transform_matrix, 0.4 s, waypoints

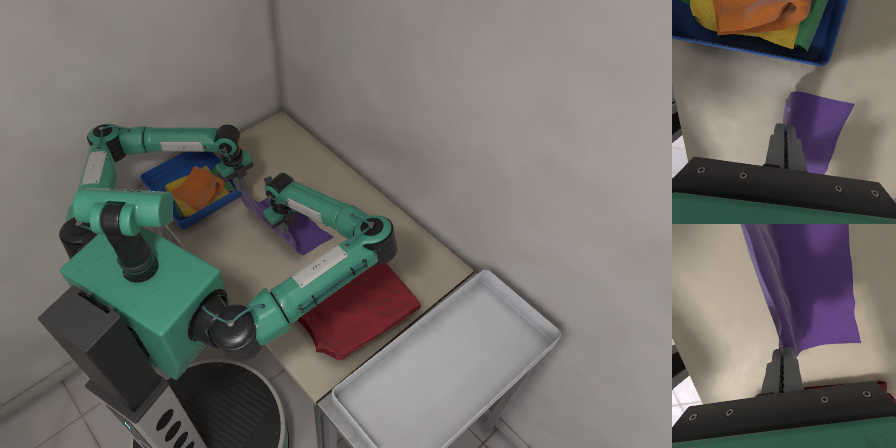R 522 -42 136, 3 7 -100, 95 -31 1, 2. L 582 180 148, -1 -7 -100, 95 -32 1, 2. Base. Camera -304 -755 1543, 52 33 -79, 53 -85 0
right matrix: 0.311 0.950 0.034 0.522 0.948 -0.313 0.066 -0.042 0.073 0.012 -0.997 0.136; gripper: 0.002
left matrix: 0.317 0.948 -0.009 0.582 0.946 -0.317 -0.070 0.180 -0.069 0.014 -0.998 0.148; gripper: 0.002
base: 0.000 0.000 0.000

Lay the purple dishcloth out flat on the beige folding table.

right matrix: 0.300 0.932 0.203 0.456 0.952 -0.308 0.005 -0.020 0.067 0.192 -0.979 0.063; gripper: 0.005
left matrix: 0.327 0.931 0.159 0.508 0.942 -0.309 -0.128 0.204 -0.070 0.192 -0.979 0.067; gripper: 0.000
